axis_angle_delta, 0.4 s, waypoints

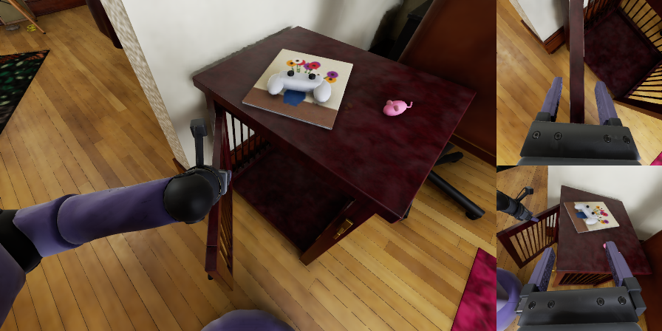R 303 -282 844, 77 55 -33, 64 -66 40, 68. L 459 71 533, 68 -3 -73, -5 -100 -1, 44. Camera 217 -1 907, 58 0 -82, 0 -100 0

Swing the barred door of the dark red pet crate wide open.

right position: 0.0 0.0 0.0; rotation: -0.32 -0.82 0.47 0.1
left position: 0.0 5.3 -1.0; rotation: -0.06 0.01 -1.00 7.7
